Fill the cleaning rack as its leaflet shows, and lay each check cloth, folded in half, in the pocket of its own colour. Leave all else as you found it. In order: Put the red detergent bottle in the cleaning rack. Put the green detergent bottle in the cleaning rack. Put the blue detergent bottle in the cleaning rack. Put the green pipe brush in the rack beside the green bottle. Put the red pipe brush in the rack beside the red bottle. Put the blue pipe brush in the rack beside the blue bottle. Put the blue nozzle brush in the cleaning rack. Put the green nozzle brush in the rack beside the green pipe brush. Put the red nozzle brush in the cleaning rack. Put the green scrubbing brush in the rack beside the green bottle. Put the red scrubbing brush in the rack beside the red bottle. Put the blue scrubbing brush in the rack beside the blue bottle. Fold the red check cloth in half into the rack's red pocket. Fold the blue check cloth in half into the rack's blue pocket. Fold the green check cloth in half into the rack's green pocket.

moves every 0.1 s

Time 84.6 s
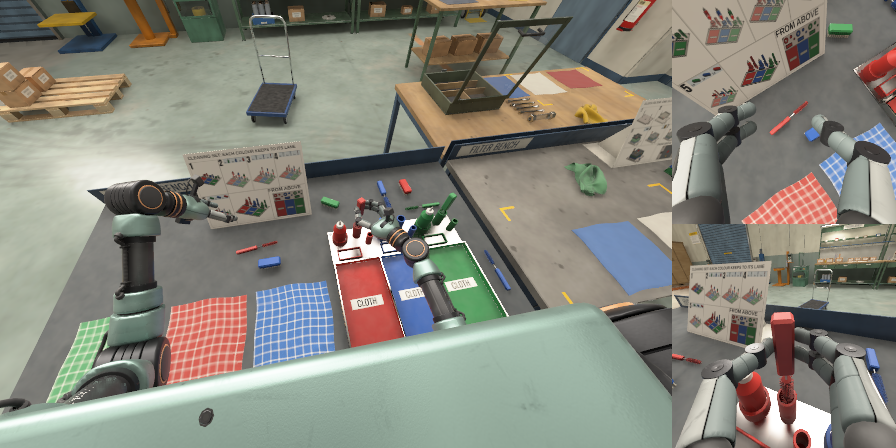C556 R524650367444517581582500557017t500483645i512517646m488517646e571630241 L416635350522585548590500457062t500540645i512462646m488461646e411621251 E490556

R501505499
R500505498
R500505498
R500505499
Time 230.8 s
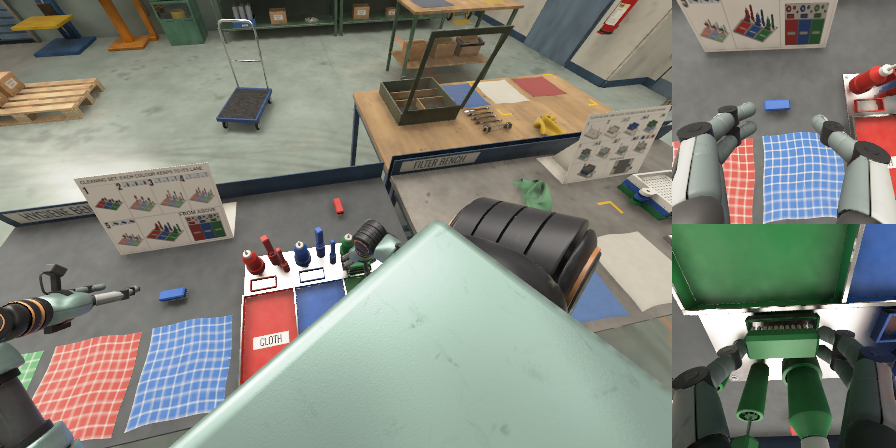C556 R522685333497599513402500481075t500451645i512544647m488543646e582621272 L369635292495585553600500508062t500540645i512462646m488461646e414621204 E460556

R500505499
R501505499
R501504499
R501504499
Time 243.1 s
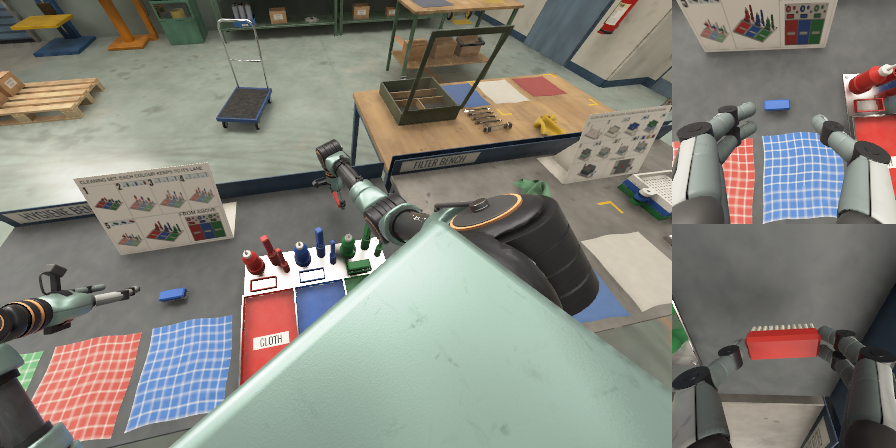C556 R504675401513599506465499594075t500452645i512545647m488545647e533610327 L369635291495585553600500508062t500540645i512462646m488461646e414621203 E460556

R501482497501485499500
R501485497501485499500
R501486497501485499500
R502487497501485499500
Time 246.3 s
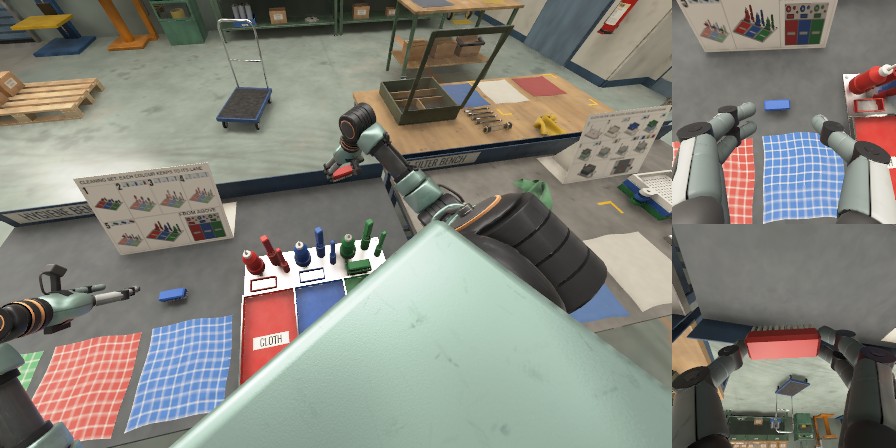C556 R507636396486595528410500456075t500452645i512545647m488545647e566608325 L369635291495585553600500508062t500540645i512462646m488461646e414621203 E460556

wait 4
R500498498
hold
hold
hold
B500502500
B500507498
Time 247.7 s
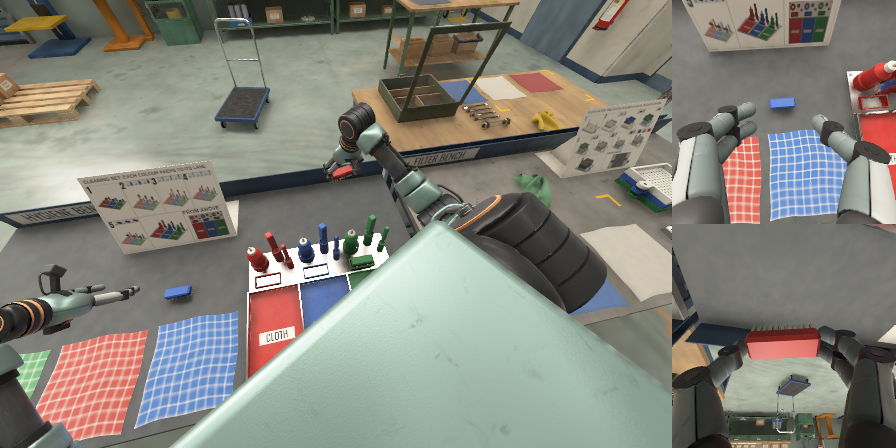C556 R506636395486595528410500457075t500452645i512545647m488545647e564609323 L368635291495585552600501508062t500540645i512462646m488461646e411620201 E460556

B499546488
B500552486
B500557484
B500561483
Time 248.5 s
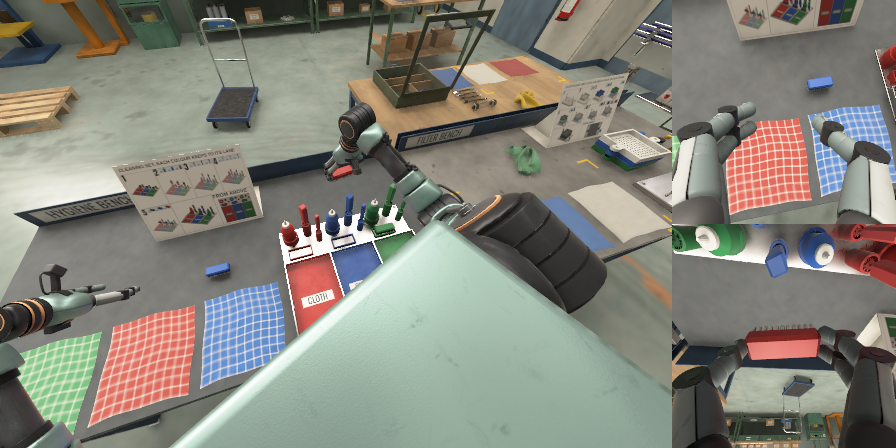C556 R506636396486595528410500457075t500452645i512545647m488545647e566609325 L369635291495585553600500508062t500540645i512462646m488461646e414621203 E460556

B500573480
B500573480
B501570481
B501567481
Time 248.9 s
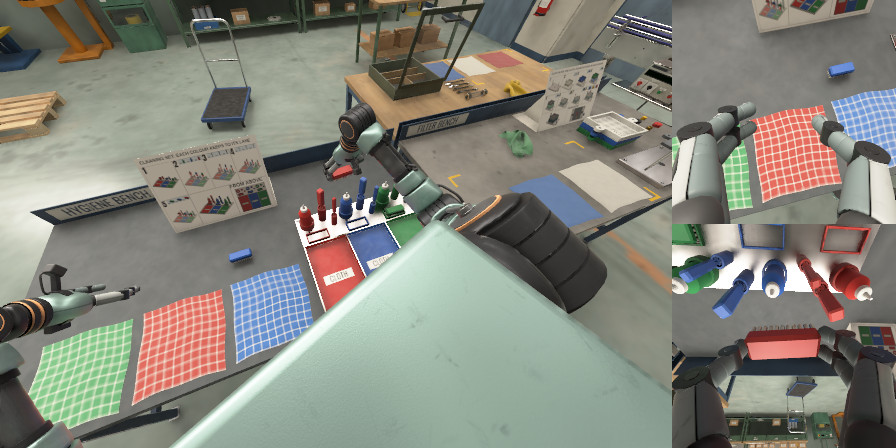C556 R507636396486595528410500457075t500452645i512545647m488545647e566609326 L369635292495585553600500508062t500540645i512462646m488461646e415621204 E460556

B500564482
B499559483
B500556485
B500549486
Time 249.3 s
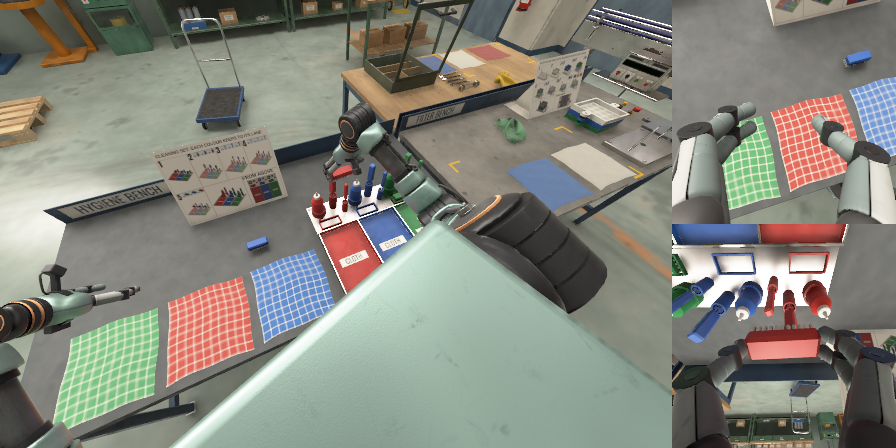C556 R507636396486595528410500457075t500452645i512545647m488545647e565609323 L369635292495585553600500508062t500540645i512462646m488461646e412621202 E460556

B500543488
B500536490
B500529492
B499520494
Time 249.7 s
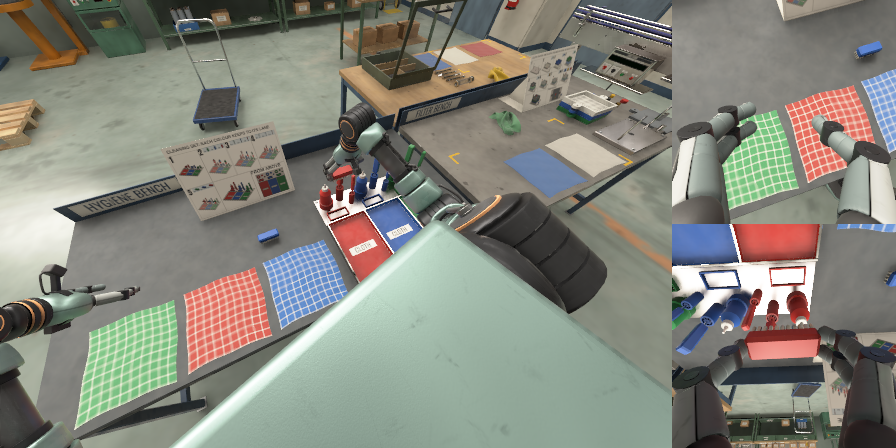C556 R507636396487595529410500457075t500452645i512545647m488545647e567609326 L369636292496585553600500508062t500540645i512462646m488461646e415621204 E460556

B499513497
hold
hold
hold
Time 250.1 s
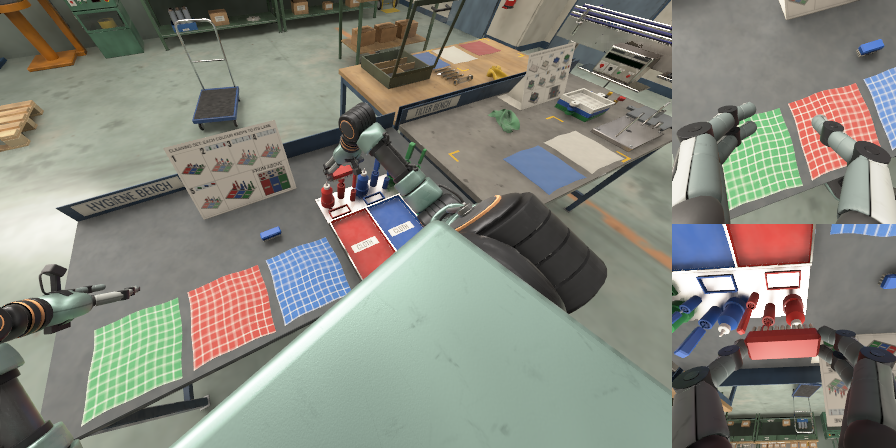C556 R507636396487595528410500457075t500452645i512545647m488545647e566609326 L369635292495585553600500508062t500540645i512462646m488461646e414621203 E460556

hold
hold
hold
hold
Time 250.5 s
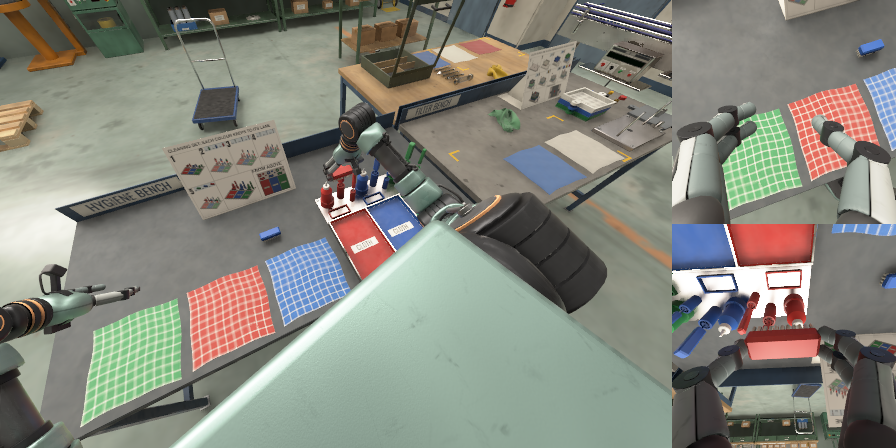C556 R506636396486595528410500457075t500452645i512545647m488545647e566608325 L369635291495585553600500508062t500540645i512462646m488461646e414621203 E460556

hold
hold
hold
E509498
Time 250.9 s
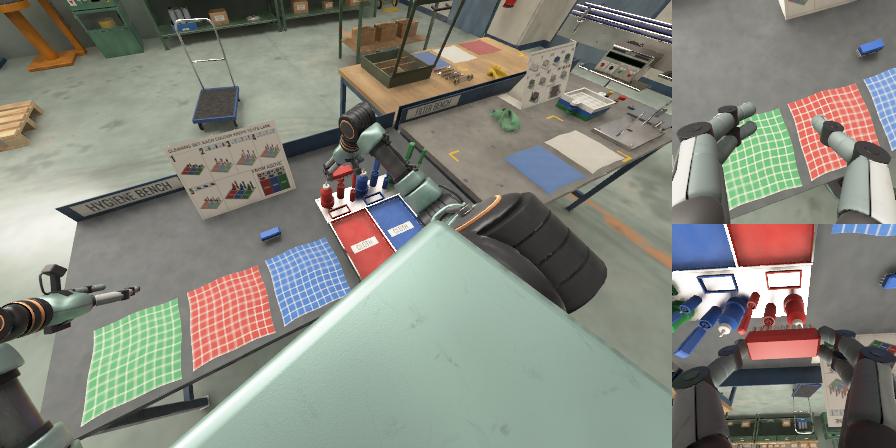C556 R506636396486595528410500457075t500452645i512545647m488545647e566609325 L369635291495585553600500508062t500540645i512462646m488461646e414621203 E460556

E529495
E549492
E554492
E539494
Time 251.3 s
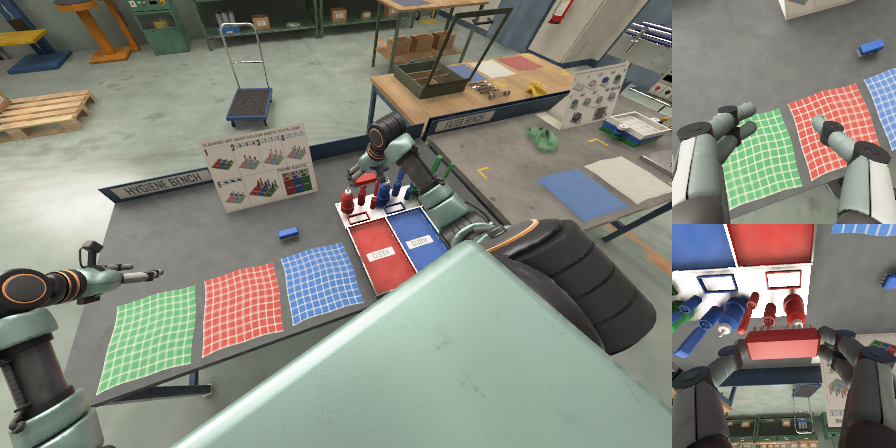C555 R532636393491595530404500471075t500452645i512545647m488545647e580609314 L380636311504585553600500493062t500540645i512462646m488461646e411621217 E469555

hold
hold
hold
hold
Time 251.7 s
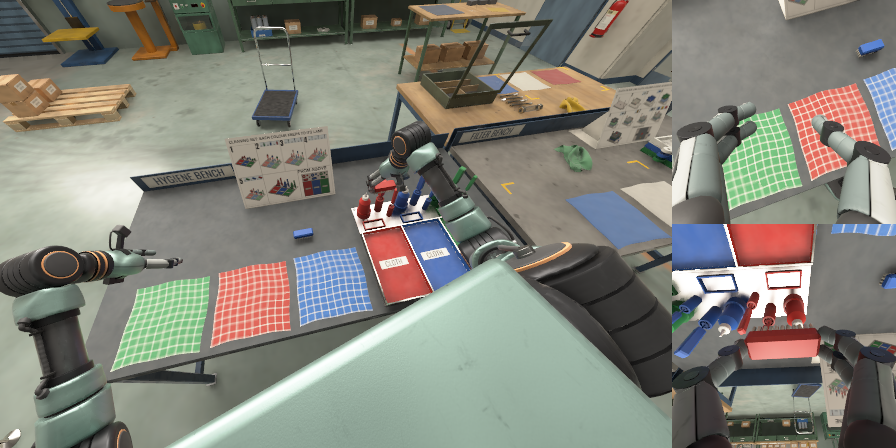C554 R543637390493595531402500478075t500452645i512545647m488545647e585609308 L386636319507585552599500486062t500540645i512462646m488461646e410621223 E473554

hold
hold
R500504498499500500500
R500509497498500499500
R500515497496500499500
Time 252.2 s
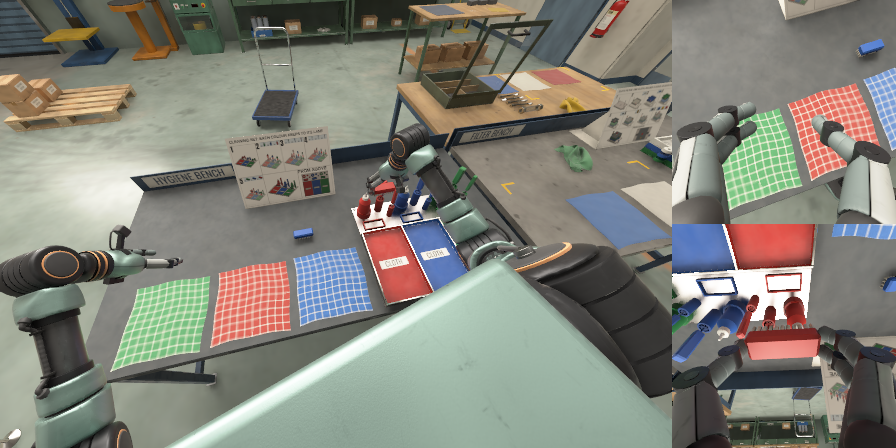C554 R543640390494596529402500478075t500452645i512545647m488545647e584610308 L385636319507585552599500486062t500540645i512462646m488461646e410621223 E473554

R500520497495500499500
R500523496495500499500
R500525495494500499500
R501525496494500498500
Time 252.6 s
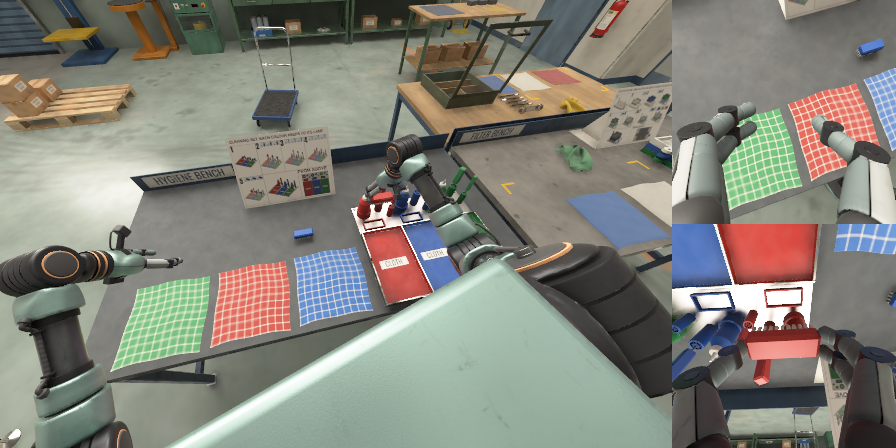C554 R543650388495598520402500478075t500452645i512545647m488545647e580613307 L386636319507585552599500486062t500540645i512462646m488461646e410621223 E473554

R500524497495500498500
R499524498496500499500
R500525498
R500525499499500500500
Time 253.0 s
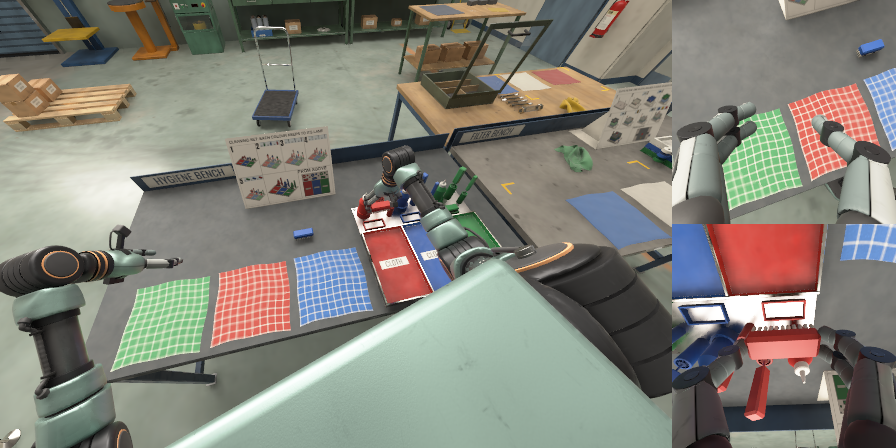C554 R543662388497599515402500478075t500452645i512545647m488545647e575615306 L386636319507585552599500486062t500540645i512462646m488461646e410621223 E473554

R500526500
R499525502
R499525502
R499525502
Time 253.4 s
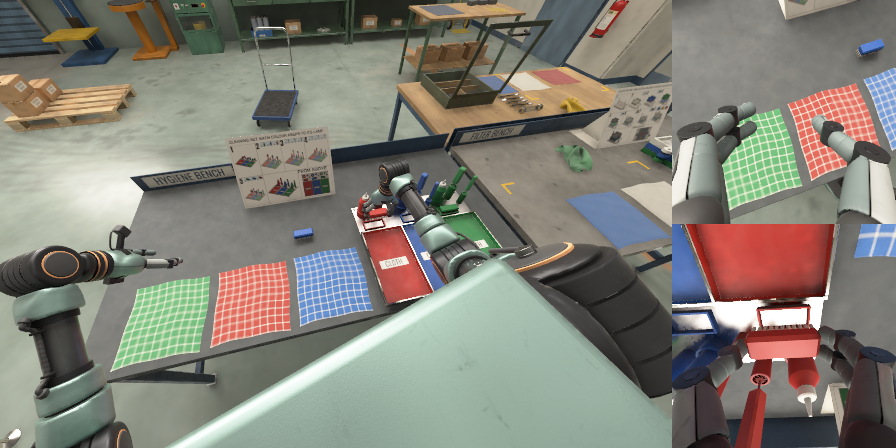C554 R543673389497599514402500478075t500452645i512545647m488545647e571617305 L386636319507585552599500486062t500540645i512462646m488461646e410621223 E473554

R499524502
R500521502
R500518501
R500513500
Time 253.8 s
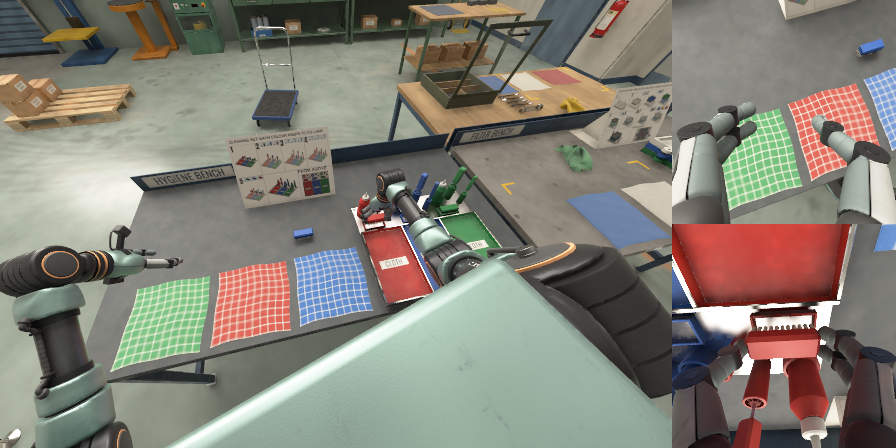C554 R542683390497599514402500478075t500452645i512545647m488545647e568618305 L386636319507585552599500486062t500540645i512462646m488461646e410621223 E473554

R500508500
hold
R500500499
hold
hold
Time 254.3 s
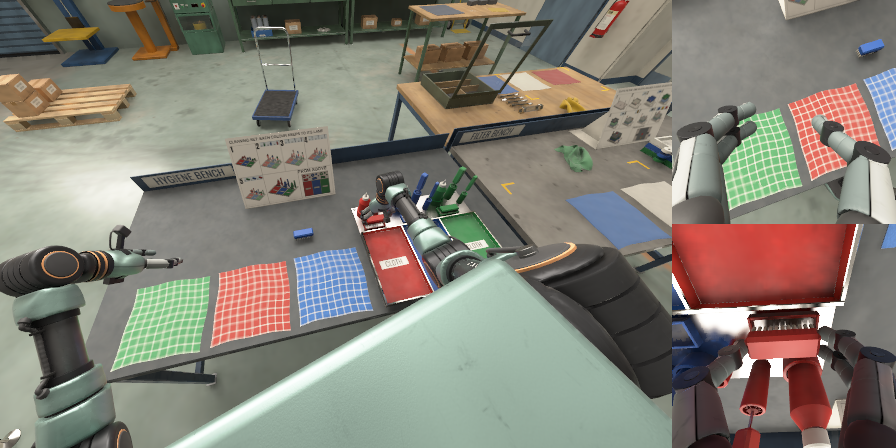C554 R542684390497599515402500478075t500452645i512545647m488545647e567618306 L386636319507585552599500486062t500540645i512462646m488461646e410621223 E473554

hold
R500500499
R500501499
R500503499
R500504499
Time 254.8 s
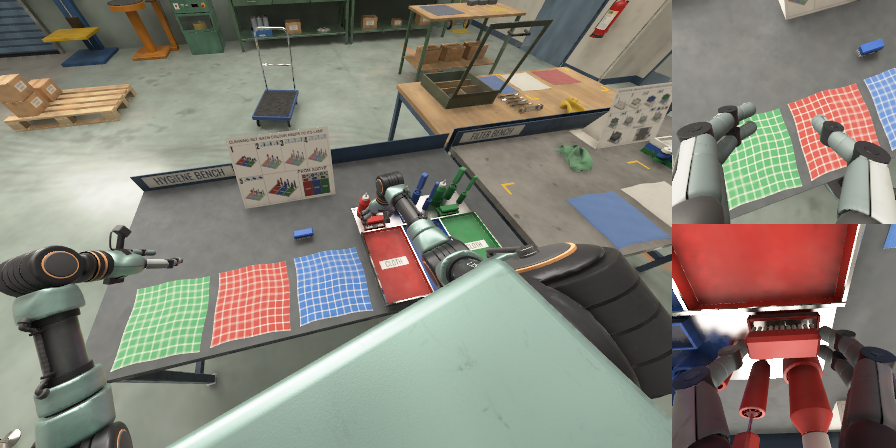C554 R542685390497599514402500478075t500452645i512545647m488545647e566618306 L386636319507585552599500486062t500540645i512462646m488461646e410621223 E473554

R500504499
R500504499
R501505498
R501504498
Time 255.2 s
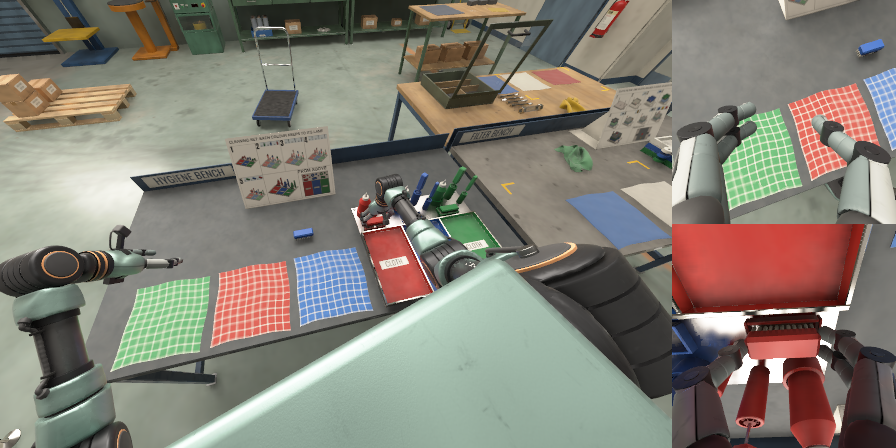C554 R542688390497599514402500478075t500452645i512545647m488545647e566618306 L386636319507585552599500486062t500540645i512462646m488461646e410621223 E473554

R500503499
R500503499
R500503499
R500499499
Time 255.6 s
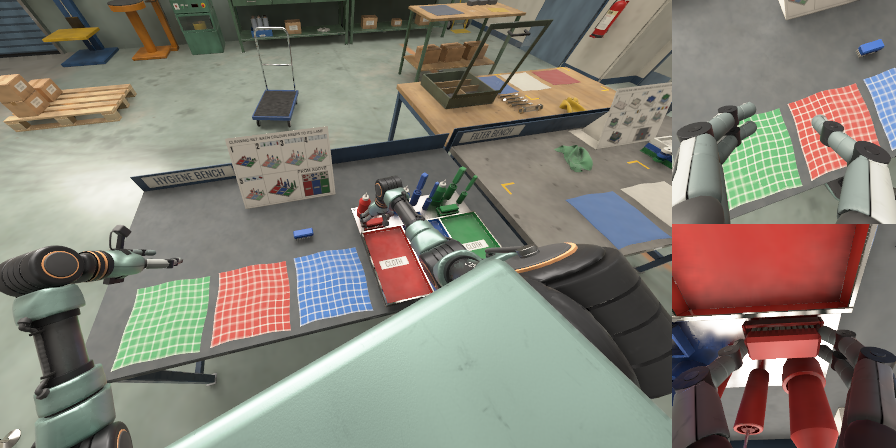C554 R542689390496599515402500478075t500453645i512545646m488545647e565618306 L386636319507585552599500486062t500540645i512462646m488461646e410621223 E473554

hold
hold
R501499499
hold
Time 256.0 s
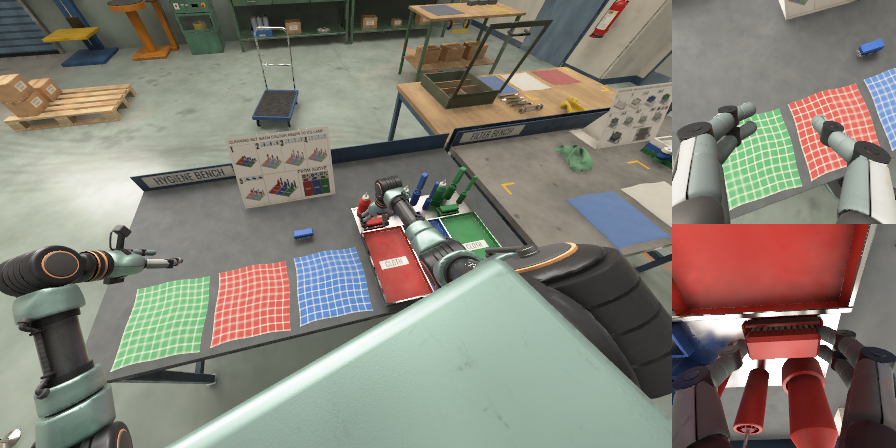C554 R542689390497599514402500478075t500452645i512545646m488545647e565618306 L386636319507585552599500486062t500540645i512462646m488461646e410621223 E473554

hold
Rt500511500i500491500m500491500
R501499499t500505500i500496500m500496500
Rt500499500i500501500m500501500
Rt500498500i500502500m500502500
Rt500497500i500503500m500503500
Rt500497500i500504500m500504500
Rt500493500i500510500m500508500
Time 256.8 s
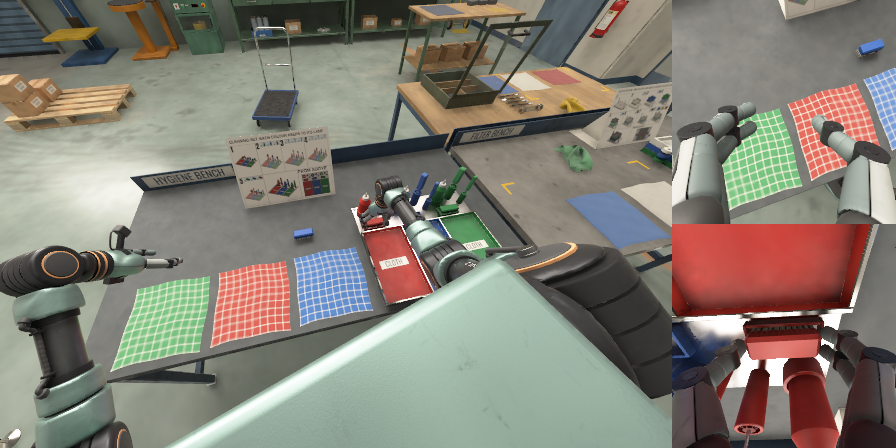C554 R542689390497599514402500478082t500449645i512548646m488548647e565618306 L386636319507585552599500486062t500540645i512462646m488461646e410621223 E473554

Rt500495500i500508500
Ri500505500
Ri500501500
hold
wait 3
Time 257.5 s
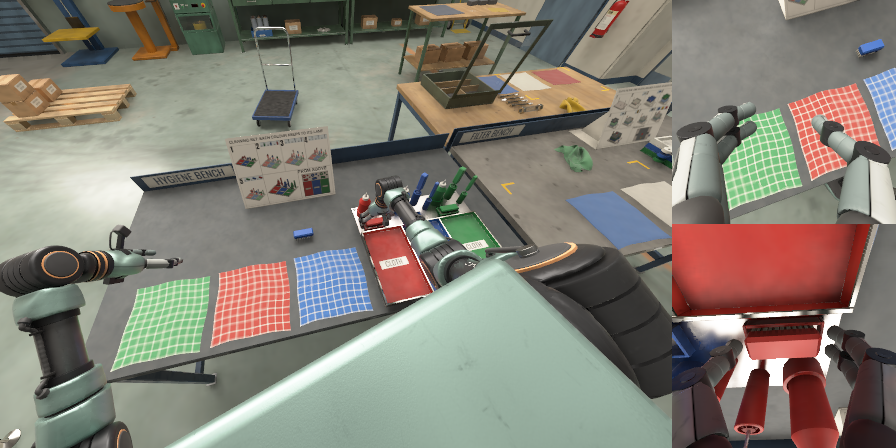C554 R542689390497599514402500478093t500444645i512555647m488555647e565618306 L386636319507585552599500486062t500540645i512462646m488461646e410621223 E473554

R500490498
R500480497
R500470496
R495465494
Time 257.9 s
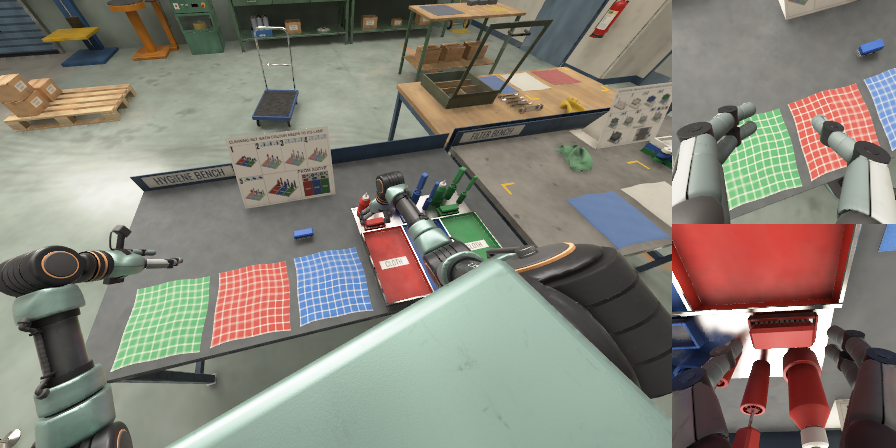C554 R542682389497599515402500478093t500444645i512555647m488555647e568618305 L386636319507585552599500486062t500540645i512462646m488461646e410621223 E473554

R481470492
R466479489
R457489488
R454492487
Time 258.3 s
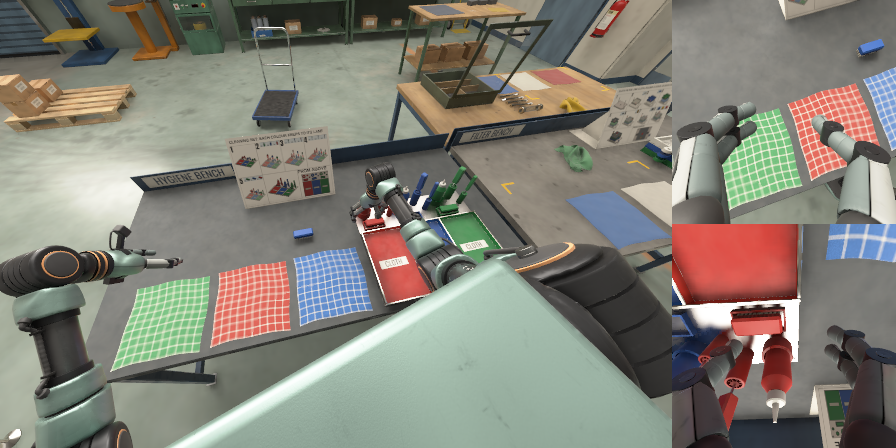C554 R532673386496599515402500478093t500444645i512555647m488555647e561620303 L385636319507585552599500486062t500540645i512462646m488461646e409621223 E473554

R454493488
R455494488
R455496489
R454497490
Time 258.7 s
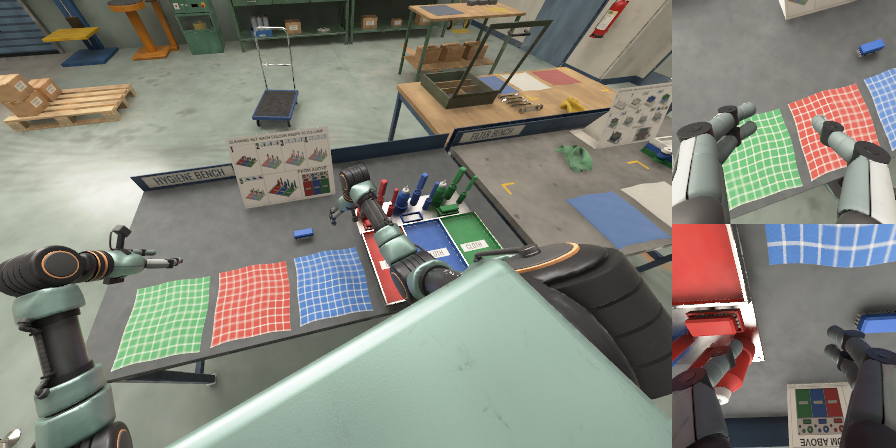C554 R510671381497599515402500478093t500444645i512555647m488555647e546622301 L386636319507585552599500486062t500540645i512462646m488461646e410621223 E473554

R454500493
R453501495500500500500
R454502496
R454502496499500500500
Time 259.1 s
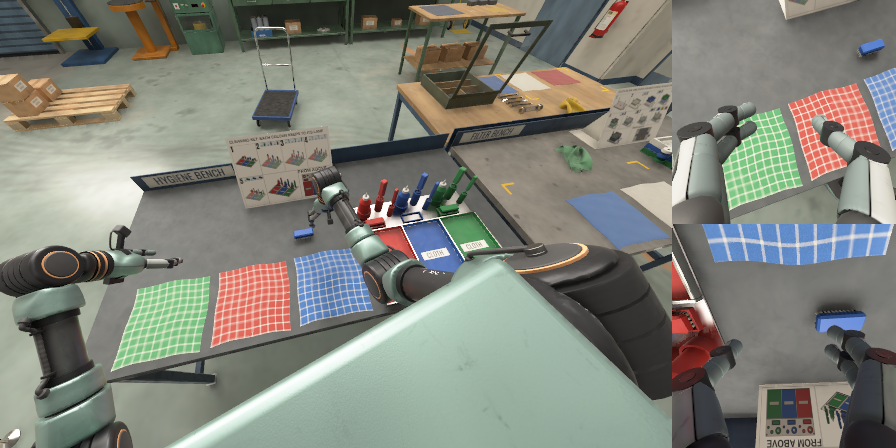C554 R491671379497599514402500478094t500444645i512555647m488555647e530619300 L386636319507585552599500486062t500540645i512462646m488461646e410621223 E473554

R454503496
R456504496
R466510496
R475516497
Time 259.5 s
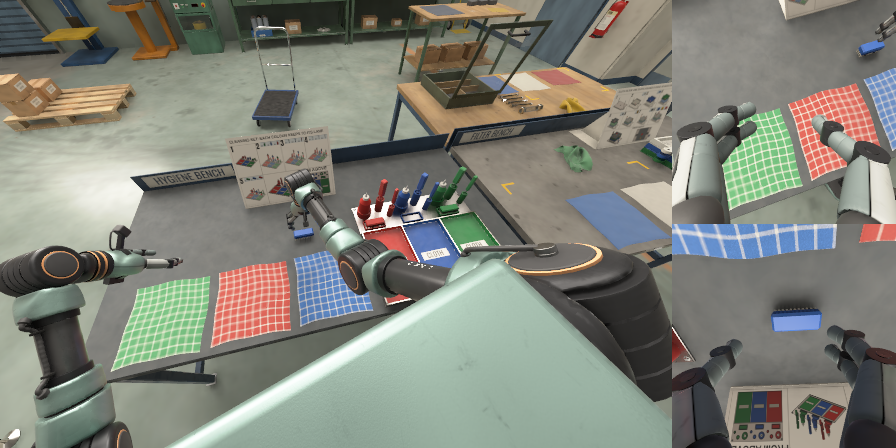C554 R474673378497599513402500478094t500444645i512555647m488555647e517611303 L386636319507585552599500486062t500540645i512462646m488461646e410621223 E473554

R488517498
R497514499
R502507499
R502502499
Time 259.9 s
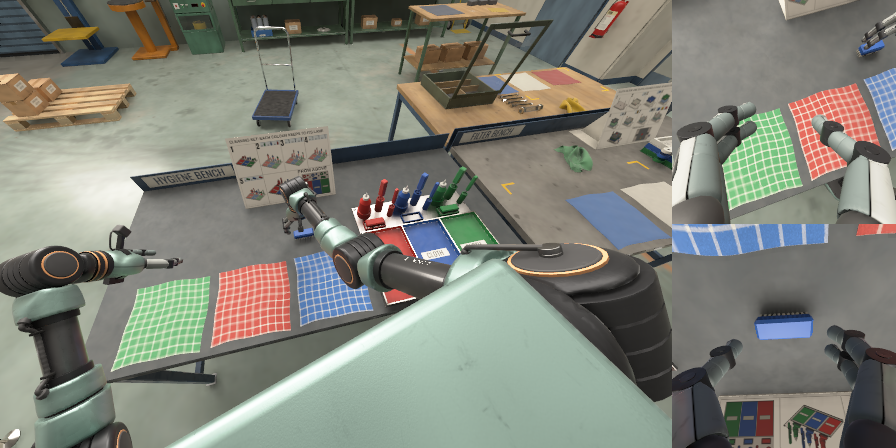C554 R469680377497599513402500478094t500444645i512555647m488555647e515609305 L386636319507585552599500486062t500540645i512462646m488461646e410621223 E473554

hold
hold
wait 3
R502499500
hold
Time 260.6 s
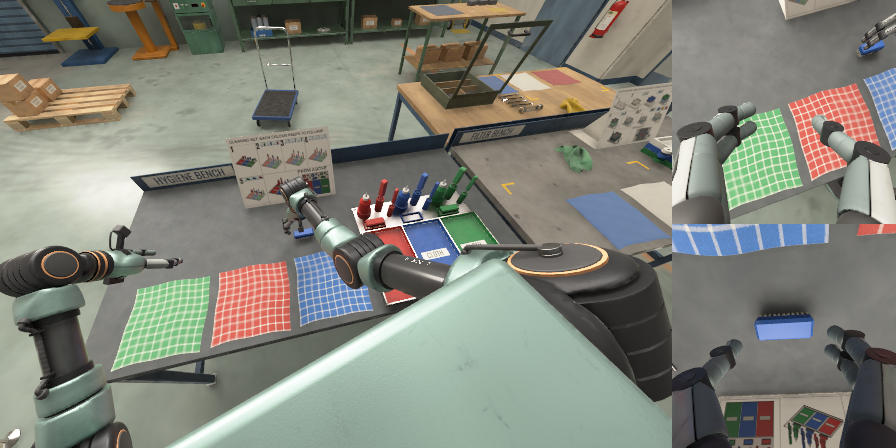C554 R469681377497599513402500478094t500444645i512555647m488555647e516609305 L386636319507585552599500486062t500540645i512462646m488461646e410621223 E473554

hold
hold
R501508499
R501518499
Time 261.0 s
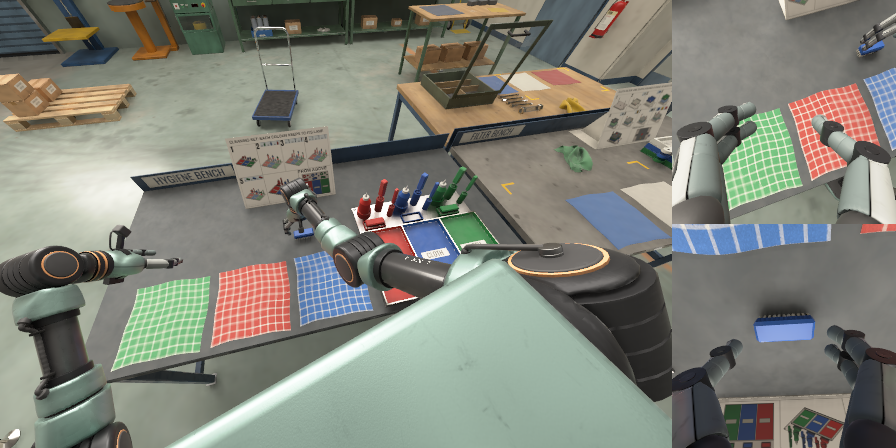C554 R469683377497599513402500478094t500444645i512555647m488555647e515608305 L386636319507585552599500486062t500540645i512462646m488461646e410621223 E473554

R502522499
R501520500
R501512500
R501503499
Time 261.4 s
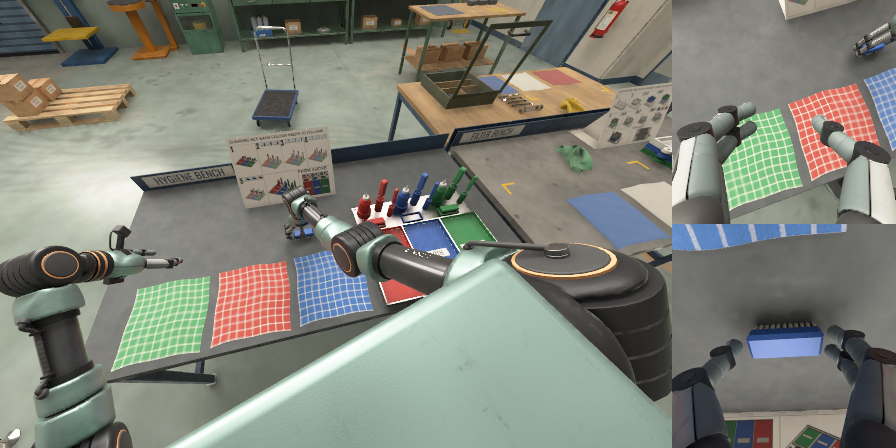C554 R469691378497599513402500478094t500444645i512555647m488555647e515605309 L386636319507585552599500486062t500540645i512462646m488461646e410621223 E473554

hold
hold
hold
hold
R501498498
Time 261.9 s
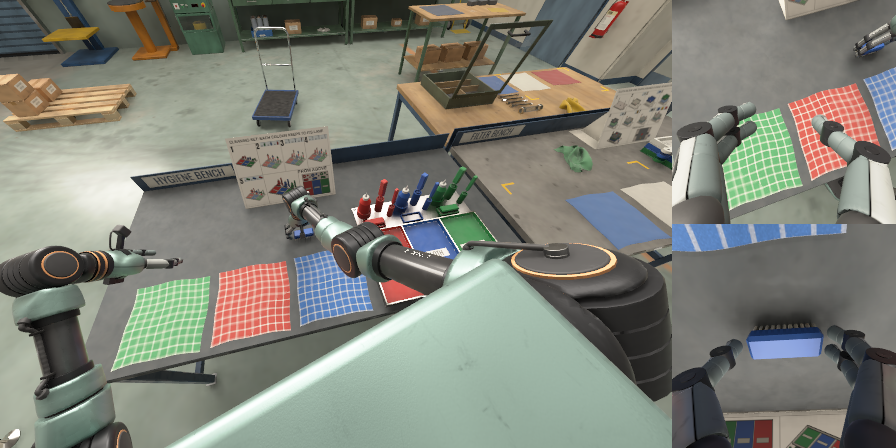C554 R469691378497599513402500478094t500444645i512555647m488555647e515605309 L386636319507585552599500486062t500540645i512462646m488461646e410621223 E473554

hold
hold
hold
Rt500506500i500495500m500495500
hold
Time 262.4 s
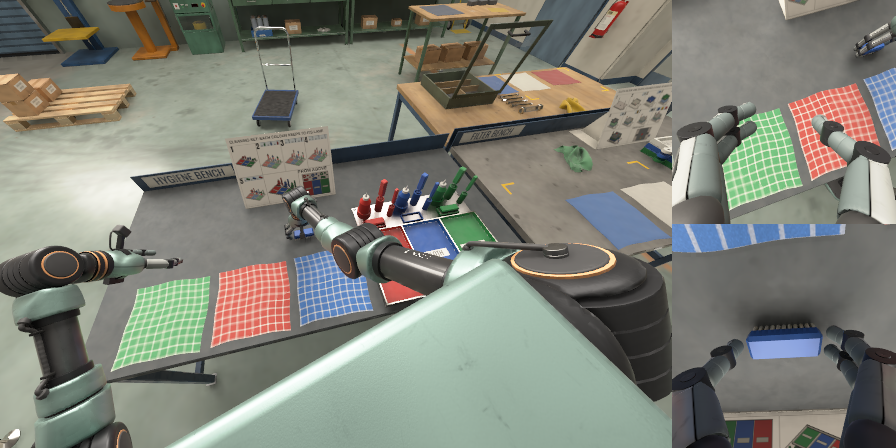C554 R469690377497599513402500478089t500447645i512553647m488552647e515605309 L386636319507585552599500486062t500540645i512462646m488461646e410621223 E473554

Ri500495500
Ri500495500m500495500
Ri500495500m500495500
Rt500502500i500495500m500495500
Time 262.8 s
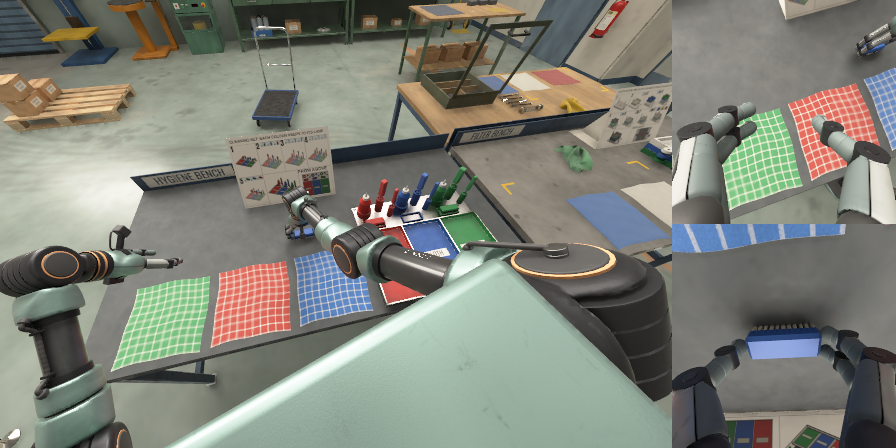C554 R469691377497599513402500478080t500450645i512547647m488547647e515605309 L386636319507585552599500486062t500540645i512462646m488461646e410621223 E473554

Rt500503500i500495500m500495500
Rt500504500i500495500m500495500
Rt500500501i500499500m500499500
Rt500505500i500497500m500497500
Rt500510500i500494500m500494500
Rt500512500i500492500m500492500
Ri500491500
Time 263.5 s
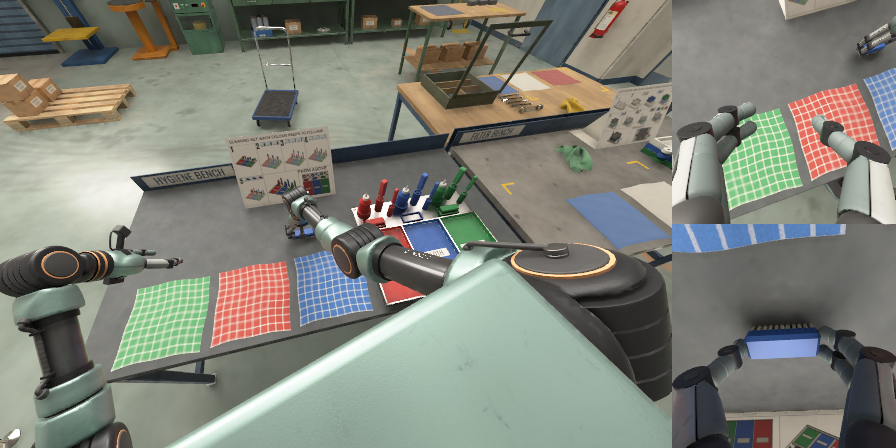C554 R469690377497599513402500478076t500452646i512545647m488545647e515605309 L386636319507585552599500486062t500540645i512462646m488461646e410621223 E473554

R502495499t500512499i500489499m500490499
R502487499
R502478499
R504471499
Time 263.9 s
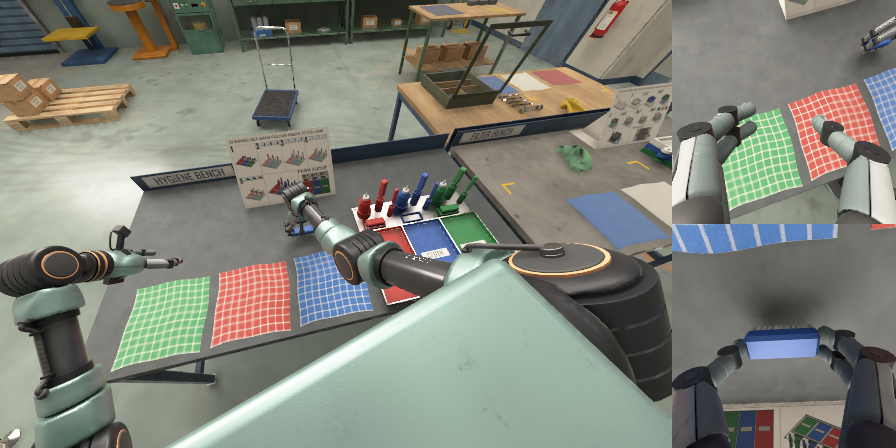C554 R469684377497599513402500478075t500452645i512544646m488544646e516608306 L386636319507585552599500486062t500540645i512462646m488461646e410621223 E473554

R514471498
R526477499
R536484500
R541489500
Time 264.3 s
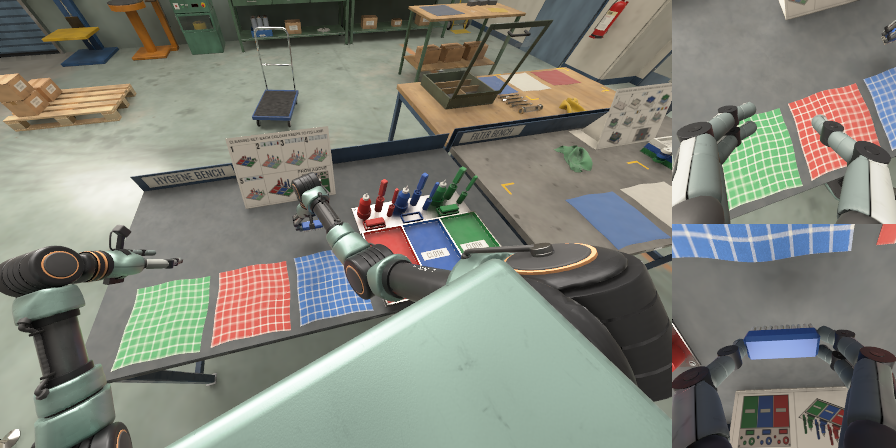C554 R478676377497599514402500478075t500452645i512544646m488544646e522615301 L386636319507585552599500486062t500540645i512462646m488461646e410621223 E473554

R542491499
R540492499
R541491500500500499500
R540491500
